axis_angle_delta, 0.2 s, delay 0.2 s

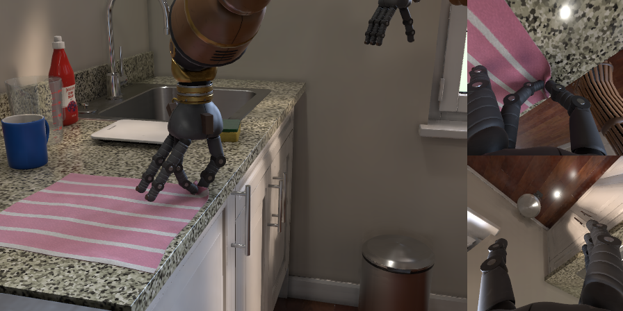R 699 -237 1114, 0 0 -100, 0 100 0, 126, tips 0 -75 145, 23 74 147, 0 74 147, -23 74 147. L 350 566 934, -2 0 -100, -3 -100 0, 0, tips 0 9 145, 23 -94 137, 0 -8 147, -23 -94 137. Camera -432 949 1263, 82 -48 -30, -50 -86 0

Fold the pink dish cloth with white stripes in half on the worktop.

right position: 0.1 0.1 0.0
left position: -0.5 0.6 1.4; rotation: -0.13 0.87 0.48 3.7; thumb: 0.0 -1.4 -0.7; index: 0.0 0.9 0.6; middle: 0.0 2.1 -1.1; ring: 0.0 0.9 0.6
